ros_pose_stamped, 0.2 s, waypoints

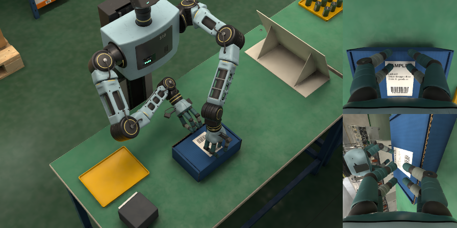R 396 -13 923, 89 0 -46, -46 -1 -89, 10, tips 19 -13 131, 19 13 131, -19 13 131, -19 -13 131. L 538 -14 903, 25 0 -97, 0 -100 0, 30, tips 18 23 131, 19 -23 131, -19 -23 131, -19 23 131. Base. Camera 1193 -817 2500, -46 39 -80, 65 76 -1
right_pose: {position: {x: 0.3961, y: -0.0125, z: 0.9234}, orientation: {x: -0.606, y: 0.602, z: -0.369, w: 0.366}}
right_gripper: {position: 0.0100}
right_thumb: {thumb_x: 0.0186, thumb_y: -0.0129, thumb_z: 0.1307}
right_index: {index_x: 0.0186, index_y: 0.0133, index_z: 0.1314}
right_middle: {middle_x: -0.0186, middle_y: 0.0131, middle_z: 0.1311}
right_ring: {ring_x: -0.0186, ring_y: -0.0133, ring_z: 0.1312}
left_pose: {position: {x: 0.5383, y: -0.0142, z: 0.9028}, orientation: {x: -0.992, y: 0.003, z: -0.128, w: 0.001}}
left_gripper: {position: 0.0295}
left_thumb: {thumb_x: 0.0185, thumb_y: 0.0230, thumb_z: 0.1313}
left_index: {index_x: 0.0186, index_y: -0.0227, index_z: 0.1312}
left_middle: {middle_x: -0.0186, middle_y: -0.0227, middle_z: 0.1309}
left_ring: {ring_x: -0.0186, ring_y: 0.0230, ring_z: 0.1313}
base: {forward: 0.0000, left: 0.0000, turn_left: 0.000}

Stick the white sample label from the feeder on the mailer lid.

right_pose: {position: {x: 0.3964, y: -0.0125, z: 0.9234}, orientation: {x: -0.606, y: 0.602, z: -0.370, w: 0.366}}
right_gripper: {position: 0.0097}
right_thumb: {thumb_x: 0.0185, thumb_y: -0.0130, thumb_z: 0.1308}
right_index: {index_x: 0.0186, index_y: 0.0130, index_z: 0.1313}
right_ring: {ring_x: -0.0186, ring_y: -0.0136, ring_z: 0.1311}
left_pose: {position: {x: 0.5391, y: -0.0134, z: 0.9013}, orientation: {x: -0.992, y: 0.002, z: -0.128, w: 0.001}}
left_gripper: {position: 0.0294}
left_thumb: {thumb_x: 0.0185, thumb_y: 0.0232, thumb_z: 0.1314}
left_index: {index_x: 0.0186, index_y: -0.0227, index_z: 0.1313}
left_middle: {middle_x: -0.0186, middle_y: -0.0230, middle_z: 0.1313}
left_ring: {ring_x: -0.0186, ring_y: 0.0229, ring_z: 0.1309}
base: {forward: 0.0002, left: 0.0000, turn_left: 0.000}
